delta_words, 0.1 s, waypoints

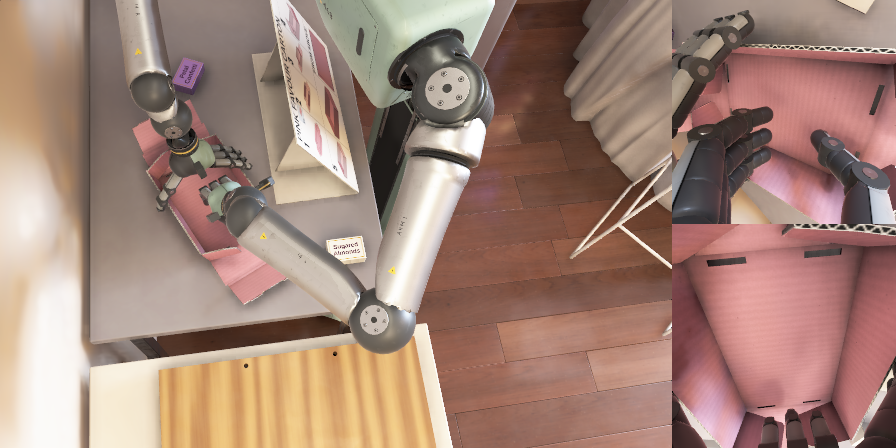R -189 1242 604, 16 98 -12, 82 -6 58, 126, tips 0 -102 125, 23 102 129, 0 102 129, -23 102 129. L -145 1215 548, -29 87 41, 49 50 -71, 38, tips 0 36 148, 23 -19 147, 0 -19 146, -23 -19 146. Base. Camera 1285, 8 92 39, 100 -8 0

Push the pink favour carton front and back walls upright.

R right 1 down 1 away 1 tipaway 0t500500501i500501500m500501500r500500500 L right 9 up 29 near 19 tipaway 0 open 1t500494497i500491500m500491500r500491500 B500500500
